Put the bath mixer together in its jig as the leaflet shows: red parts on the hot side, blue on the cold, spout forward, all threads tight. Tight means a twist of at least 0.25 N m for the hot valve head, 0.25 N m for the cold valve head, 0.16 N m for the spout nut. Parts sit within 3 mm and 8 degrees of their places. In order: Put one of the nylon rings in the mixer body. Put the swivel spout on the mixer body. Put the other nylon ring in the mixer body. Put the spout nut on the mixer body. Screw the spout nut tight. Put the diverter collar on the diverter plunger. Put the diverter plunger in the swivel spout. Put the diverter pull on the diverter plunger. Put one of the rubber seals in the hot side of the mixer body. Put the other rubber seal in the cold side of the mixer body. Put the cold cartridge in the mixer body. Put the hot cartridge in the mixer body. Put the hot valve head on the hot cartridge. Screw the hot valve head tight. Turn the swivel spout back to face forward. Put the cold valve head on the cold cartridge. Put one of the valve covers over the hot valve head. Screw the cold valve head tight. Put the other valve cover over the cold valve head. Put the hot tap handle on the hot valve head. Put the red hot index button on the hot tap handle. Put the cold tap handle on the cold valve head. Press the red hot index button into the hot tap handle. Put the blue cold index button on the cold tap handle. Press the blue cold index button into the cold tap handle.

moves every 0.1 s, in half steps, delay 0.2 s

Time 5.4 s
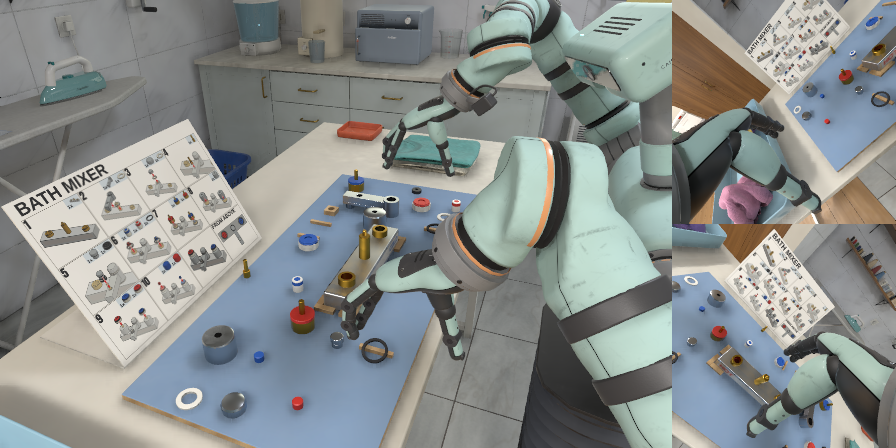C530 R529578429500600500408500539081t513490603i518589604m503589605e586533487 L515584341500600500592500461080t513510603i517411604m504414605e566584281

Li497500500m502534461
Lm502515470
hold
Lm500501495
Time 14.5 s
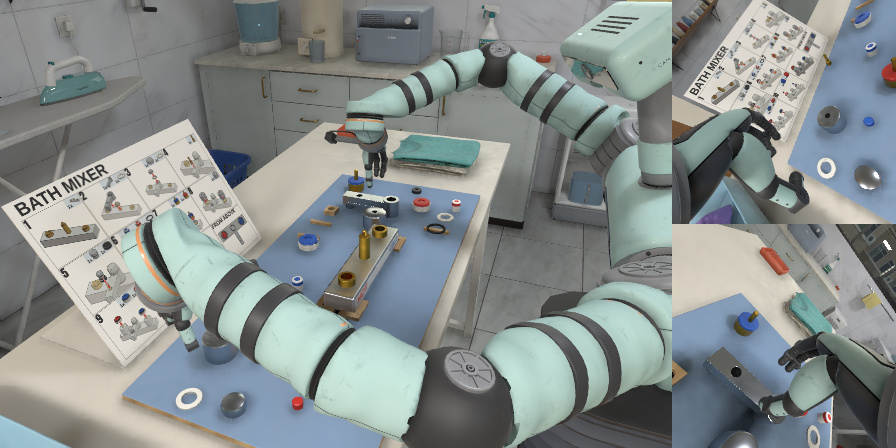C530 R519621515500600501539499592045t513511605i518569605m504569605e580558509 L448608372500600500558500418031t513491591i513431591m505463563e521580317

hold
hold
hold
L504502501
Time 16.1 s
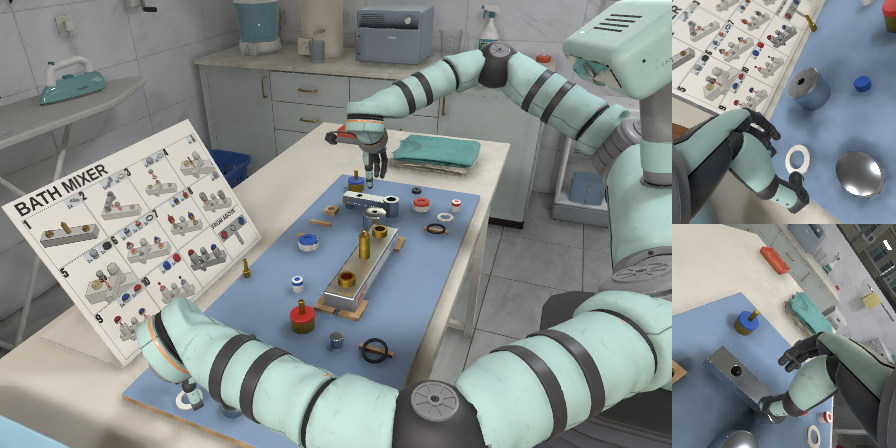C530 R518622515500600501539499592045t513511605i518569605m504569605e580558509 L444639375500600500557500418031t513491591i513431591m505463563e519593319

hold
L504498501
hold
hold
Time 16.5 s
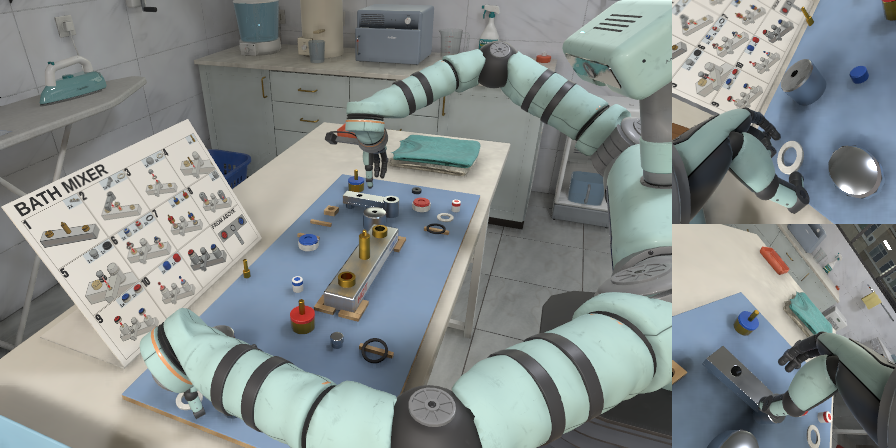C530 R518622515500600501539499592045t513511605i518569605m504569605e580558509 L444642375499600500558500418031t513491591i513431591m505463563e519594320

L502498501
L502500501
L504502501
L504502501
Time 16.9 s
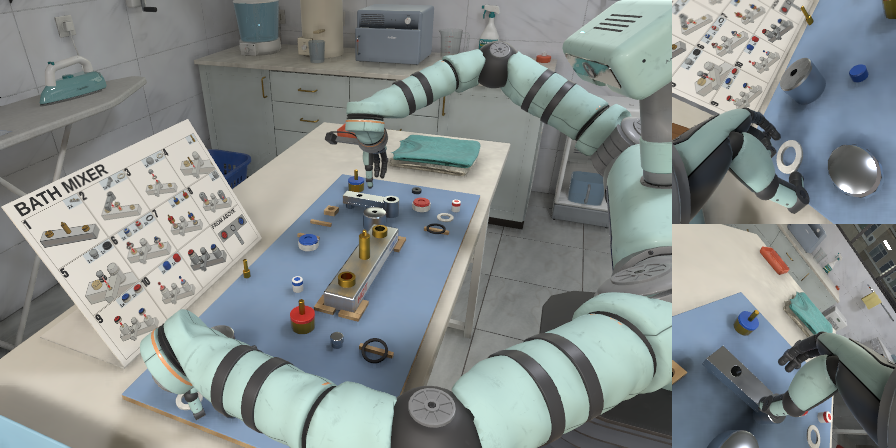C530 R518622515500600501539499592045t513511605i518569605m504569605e580558509 L444643375499600500557500418031t513491591i513431591m505463563e519595320

L504500501
hold
Lt500497499i500503500
Lt500495499i500505500
hold
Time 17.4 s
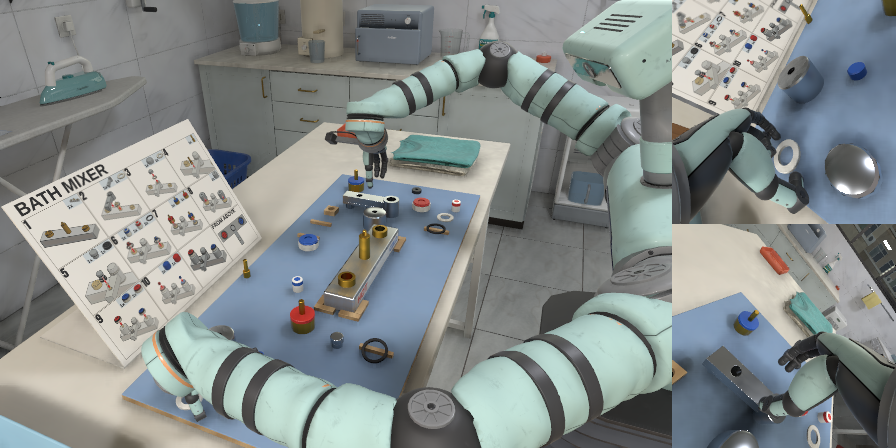C530 R518622515500600501539499592045t513511605i518569605m504569605e580558509 L444644375499600500558500418031t513491591i513431591m505463563e519595320

L502496501t501495500i501505500
Li501505500
Li501505500
Lt500498500i500502500
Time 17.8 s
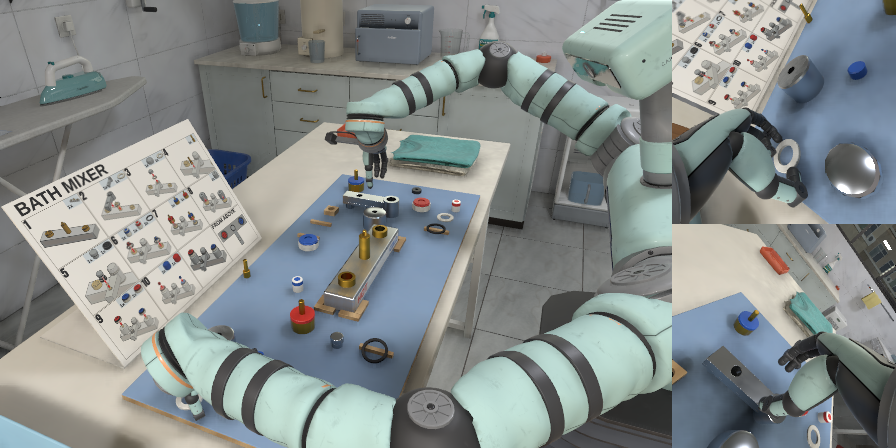C530 R518622515500600501539499592045t513511605i518569605m504569605e580558509 L444644375499600500557500418022t514485590i514438591m505463563e519595320

Lt499501500m500500499
Lt499499500i500503499m500500497
hold
Lt501497499i501504499m500500497
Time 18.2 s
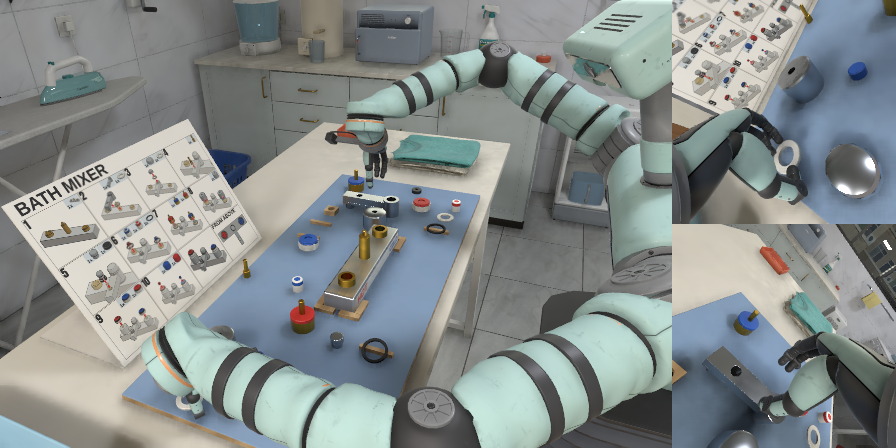C530 R519622515500600501539499592045t513511605i518569605m504569605e580558509 L444644375499600500558500418021t513485591i514439592m505463562e519595320

Lt501496499i501505499m500500497
hold
L504496501t500498499i500504499m500500497
L504490501
L504482501m500500499
